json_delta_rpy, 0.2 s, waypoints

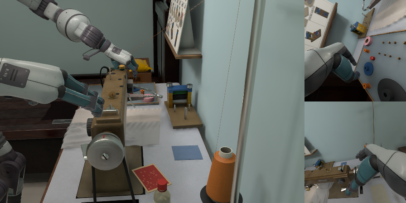R 552 -452 307, 13 70 -71, 98 -18 0, 119, tips 21 -14 152, 30 130 154, 6 130 155. L 600 352 89, 30 40 -86, -90 42 -12, 14, tips 21 -34 153, 23 -82 155, 9 -55 93. Base. Camera 750 -984 547, -3 91 -41, 100 3 -2

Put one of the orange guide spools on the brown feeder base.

{"right": {"position": {"x": -0.1, "y": 0.1, "z": -0.9}, "rotation": {"roll": -0.1, "pitch": 0.1, "yaw": 0.0}, "thumb": {"thumb_x": -0.1, "thumb_y": 0.1, "thumb_z": 0.0}, "index": {"index_x": 0.1, "index_y": -0.1, "index_z": 0.0}, "middle": {"middle_x": -0.1, "middle_y": -0.1, "middle_z": 0.0}}, "left": {"position": {"x": -29.9, "y": 35.5, "z": -19.9}, "rotation": {"roll": 0.5, "pitch": -0.2, "yaw": 5.5}, "grip": 0.11, "thumb": {"thumb_x": -0.1, "thumb_y": -0.7, "thumb_z": 0.0}, "index": {"index_x": -0.1, "index_y": -0.1, "index_z": 0.0}, "middle": {"middle_x": 0.2, "middle_y": 0.1, "middle_z": 0.0}}, "base": {"forward": 0.2, "left": -0.1, "turn_left": 0.0}}
